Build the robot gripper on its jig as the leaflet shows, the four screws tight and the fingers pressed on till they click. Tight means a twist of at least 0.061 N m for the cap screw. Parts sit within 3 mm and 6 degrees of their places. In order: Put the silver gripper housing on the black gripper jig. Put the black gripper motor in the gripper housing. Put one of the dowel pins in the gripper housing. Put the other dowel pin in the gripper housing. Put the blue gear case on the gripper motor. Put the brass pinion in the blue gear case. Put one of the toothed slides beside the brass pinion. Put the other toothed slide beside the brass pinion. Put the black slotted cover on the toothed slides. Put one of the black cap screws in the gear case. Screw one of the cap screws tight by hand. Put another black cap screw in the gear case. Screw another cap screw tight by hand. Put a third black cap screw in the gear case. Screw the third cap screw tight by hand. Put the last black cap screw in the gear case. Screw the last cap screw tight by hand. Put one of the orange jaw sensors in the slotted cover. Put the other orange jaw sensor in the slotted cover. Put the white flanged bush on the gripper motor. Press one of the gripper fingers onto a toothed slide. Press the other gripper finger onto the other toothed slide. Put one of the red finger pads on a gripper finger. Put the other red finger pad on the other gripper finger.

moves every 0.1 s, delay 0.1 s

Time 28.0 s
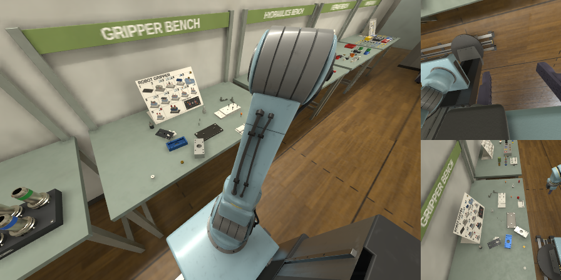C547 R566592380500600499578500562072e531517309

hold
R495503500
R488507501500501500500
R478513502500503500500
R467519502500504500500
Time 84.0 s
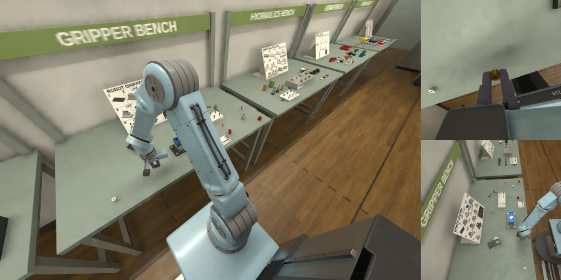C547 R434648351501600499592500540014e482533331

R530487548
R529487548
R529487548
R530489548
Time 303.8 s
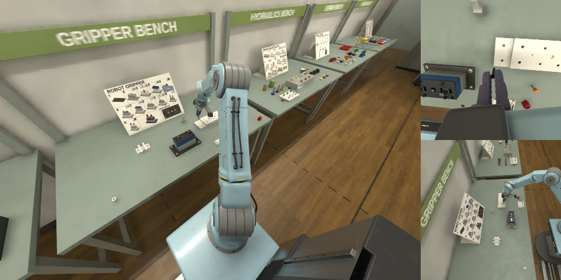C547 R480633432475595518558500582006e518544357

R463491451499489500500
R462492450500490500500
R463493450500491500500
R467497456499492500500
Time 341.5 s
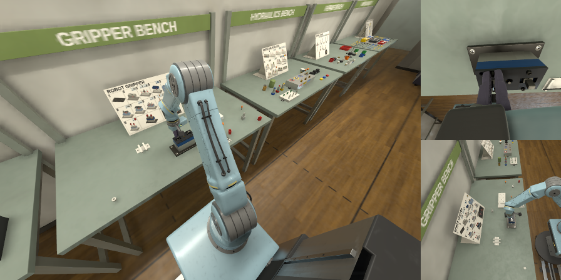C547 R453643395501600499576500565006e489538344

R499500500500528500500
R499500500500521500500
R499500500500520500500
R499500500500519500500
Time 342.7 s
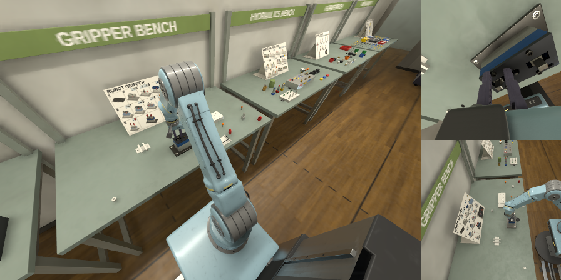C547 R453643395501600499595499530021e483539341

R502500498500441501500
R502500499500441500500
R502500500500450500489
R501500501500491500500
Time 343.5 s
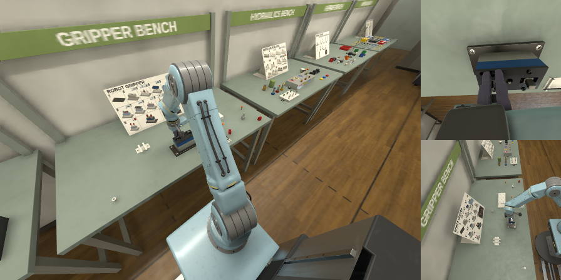C547 R453643395501600500576500565007e489538344

R499500502500560500500e484501493
R499500502500559500500
R500500502499551500514
R499500500499509500505
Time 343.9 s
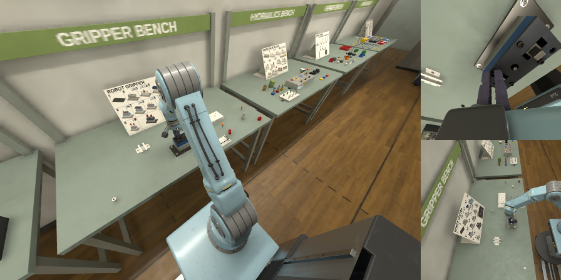C547 R453643396501600500598499482006e482539340

R498500499500465500500
R500500498500444500500
R500500497500440500500
R501500498500441500500
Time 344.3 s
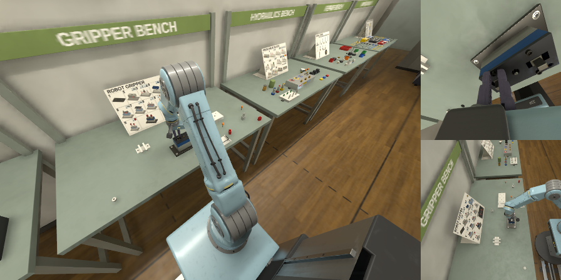C547 R453643395501600499595499531011e484539341

R502500498500442500500
R503500499500442500500
R502500500500445501500
R501500500500466501500
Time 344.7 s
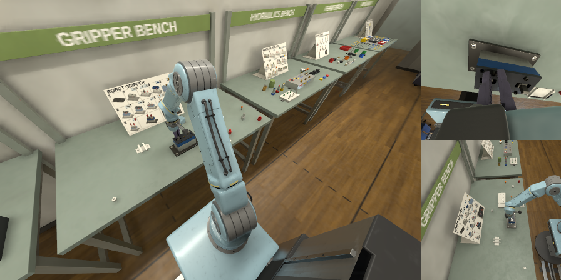C547 R454643395501600499537500593011e492538345

R501500500500488500500
hold
hold
R499500500500526500489
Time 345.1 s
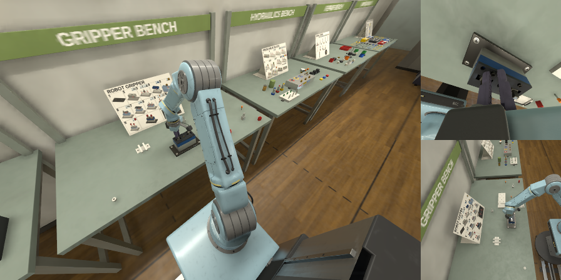C547 R454643395501600499517501599011e494539347

R498500501500550500500
R498500502500558500500
R498500502500559500500
R498500502500559500500
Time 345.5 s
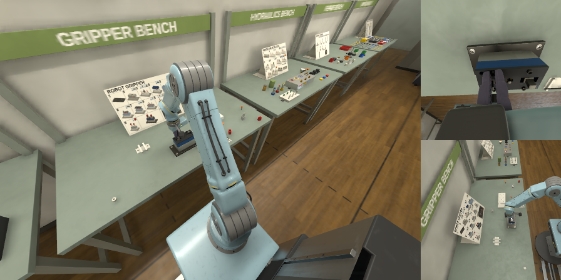C547 R454643395501600499577500564007e489538344

R499500502500559500500
R499500503500559499500
R500500503500551499514
R499500501500510500505
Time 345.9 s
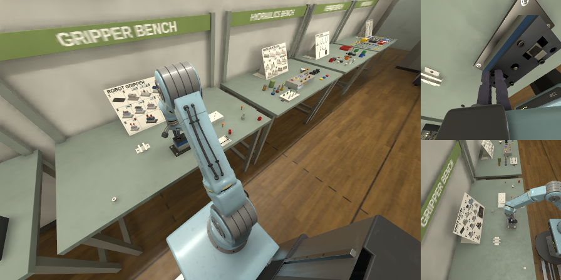C547 R453643396501600499598499482007e481539340

R499500499500465500500
R500500498500444500500
R500500497500441500500
R501500498500442501500
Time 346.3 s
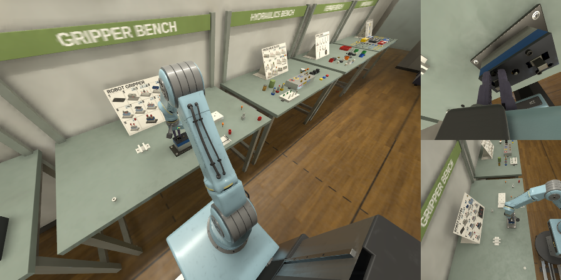C547 R453643396501600499595499531012e483539341

R502500498500442500500
R503500499500441500500
R502500500500449500488
R501500501500491500500
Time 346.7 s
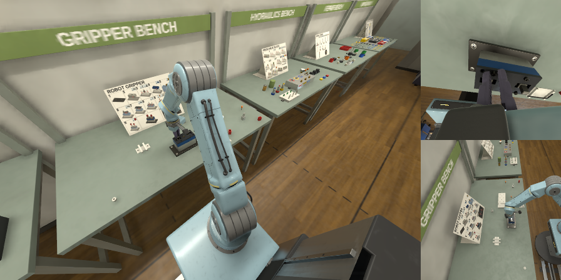C547 R454643395501600499538500593012e491538345

R499500500500535500500
R498500500500556500500
R498500501500557500500
R499500501500543500500
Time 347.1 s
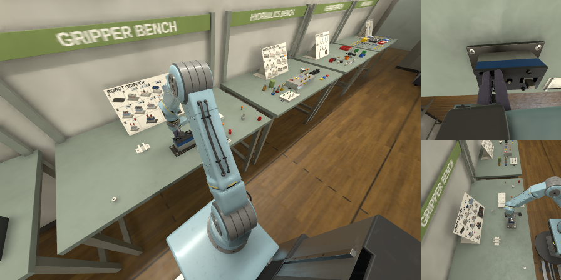C547 R454643395501600500576500565006e489538344

R500500500500491500500
hold
hold
hold
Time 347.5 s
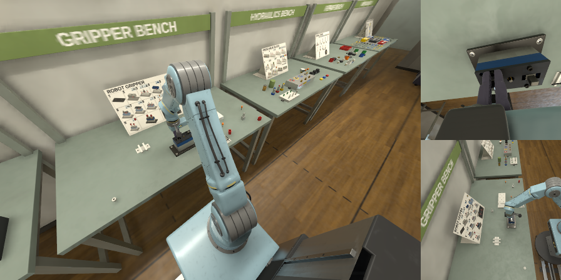C547 R454643395501600499578500563006e488538343

hold
R500500498500484500514
R500500497500469500505
R500500497500464500500
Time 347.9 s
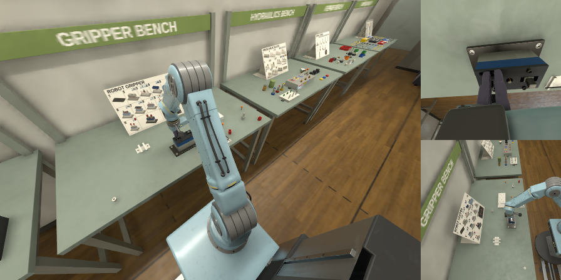C547 R454643395501600500567500575006e489538343

R500501498500465500495
R500501498499478500500
hold
hold
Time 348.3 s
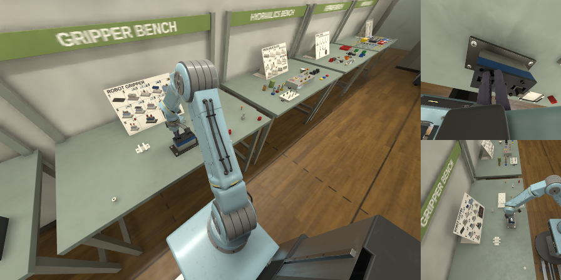C547 R454643395501600500533500595006e492539345

hold
R500501499500502500500
R499501499500504500500
R499501499500507500500
R499501499499509500500
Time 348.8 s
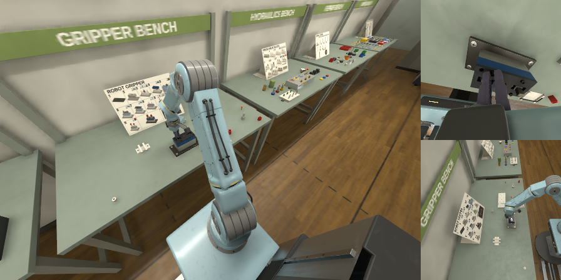C547 R454643395501600500535500594006e492539345

R499501499499511500500
R499501499500513500500
R499501499500516500500
R499501499500517500500
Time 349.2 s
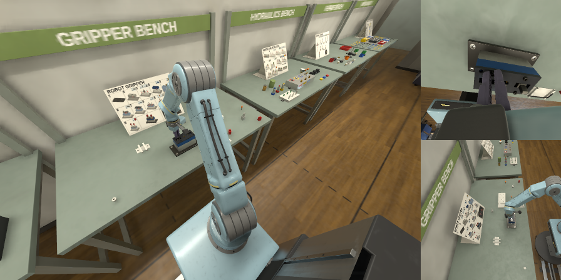C547 R454643395501600500549500587006e491538345

R499501499500515500500
R499501499499510500500
R500500500500499500500
hold
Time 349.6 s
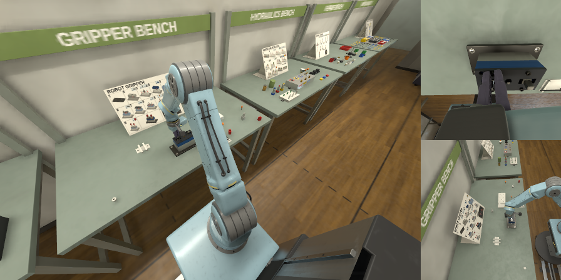C547 R454643395501600500566499575006e489538344

hold
hold
hold
R500500500500501500514
R500500500500501500509
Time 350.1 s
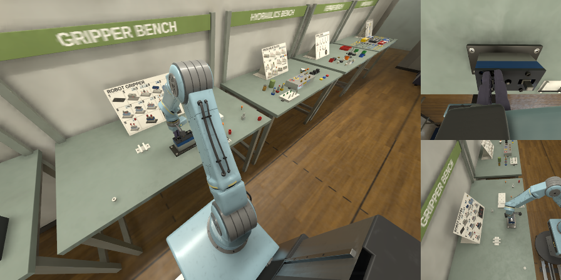C547 R454643395501600500563499578006e489538344

hold
hold
hold
hold
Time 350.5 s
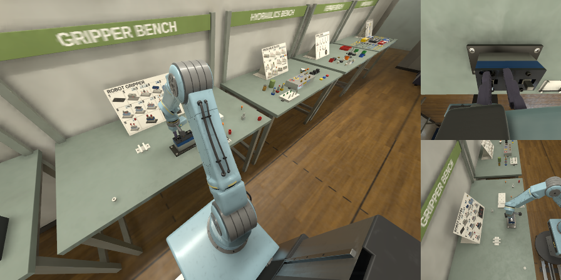C547 R454643395501600500563499577020e489538344

hold
hold
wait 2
R500499500
R499497499
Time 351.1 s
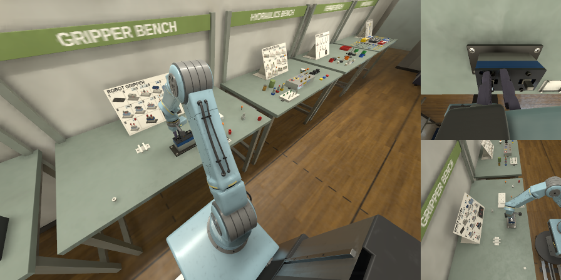C547 R454643395501600500563499577015e489538344

R500491500
R504484502500500500512
R516481510500501500500
R529482519500502500500
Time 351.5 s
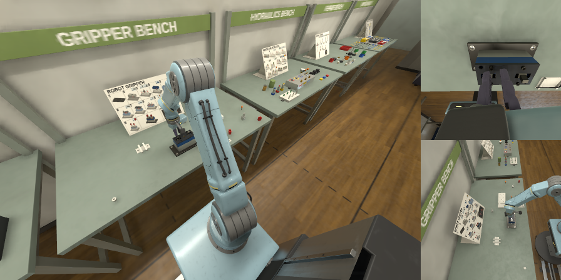C547 R455638396501600500564499577017e490537342

R541488527500503500500
R547493530500503500500
R551497532499504500500
R551499533499505500500
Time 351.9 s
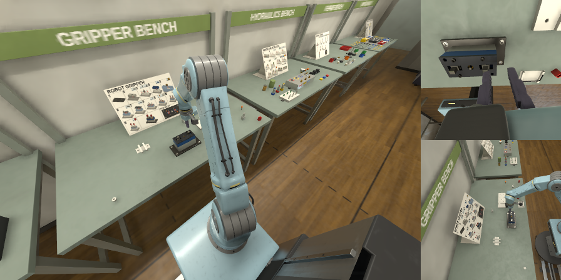C547 R473633408501600500567499574027e499536344

R550501533500505500500
R551501533500505500500
R551501533500505500500
R550503533500505500500
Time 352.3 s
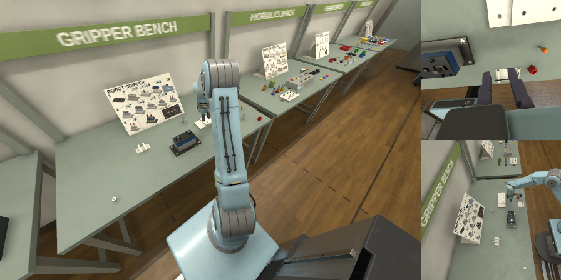C547 R496633422501600499573500569027e509540352

R549511531500505500500
R546520529500505500500
R536530524500504500500
R526536517501503500500
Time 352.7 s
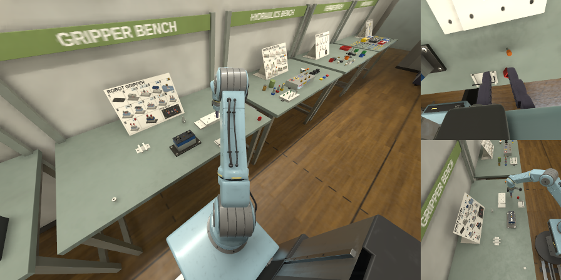C547 R516640435501600499577500563027e518549362

R513532509
R504523503
R500512501
hold
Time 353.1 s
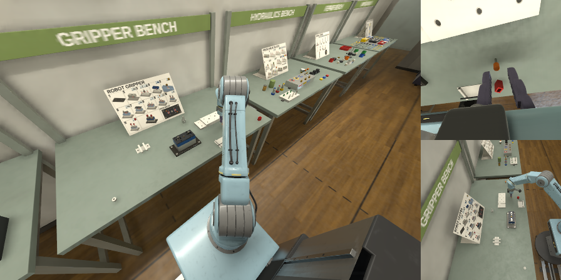C547 R521652439501600499579500562027e522558368

hold
hold
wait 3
R501504499499500501500
R503509499
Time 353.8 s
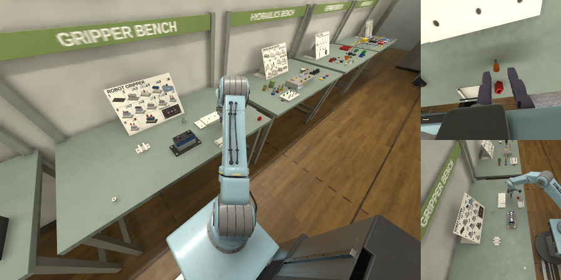C547 R521652439501600499579500562027e522558369

R503511500
R501510500
R500508500
R501504501
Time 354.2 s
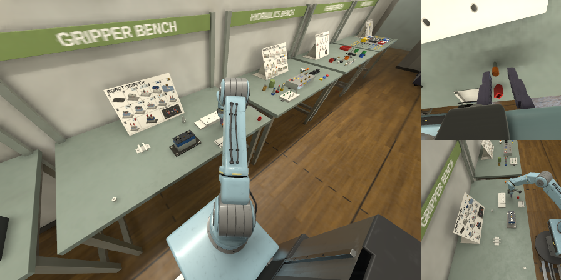C547 R522656439500600498579501562027e523560370

R501501501
hold
R500500500500500500473
hold
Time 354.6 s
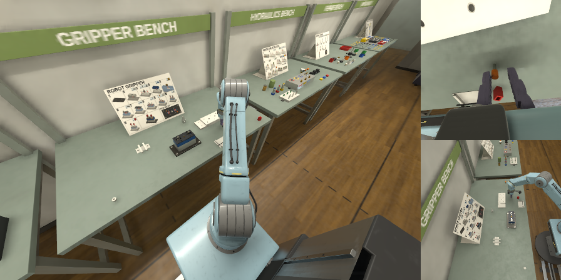C547 R523657439500600498579501562027e523561371

hold
hold
hold
hold
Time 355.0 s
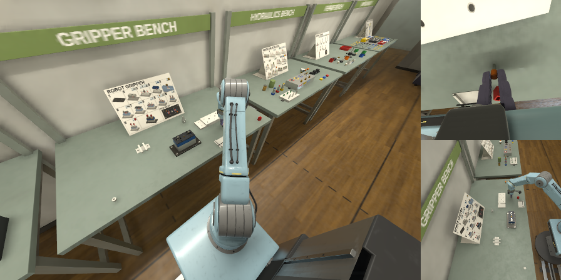C547 R523657439500600498579501562011e523561371

hold
hold
R498492499
R495483496
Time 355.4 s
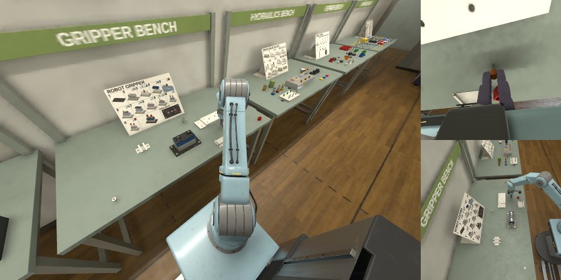C547 R523657439500600498579501562010e523561371

R485476486
R474474477
R464474470
R459477465
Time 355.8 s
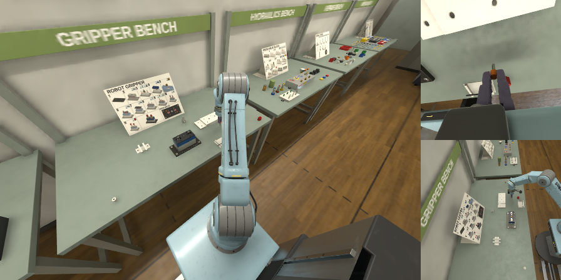C547 R516648433500600499579501562010e519552364

R456480463
R457482463
R457484463
R457485463
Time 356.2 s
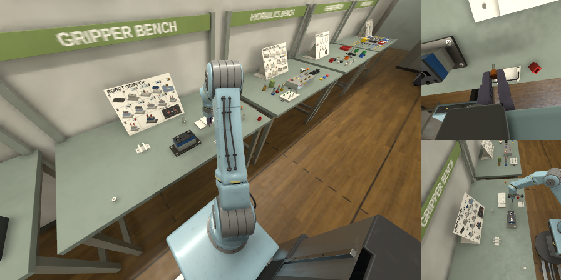C547 R498639418500600499579501562010e510540352

R459487465
R463491468
R474499477
R484504486500500500500
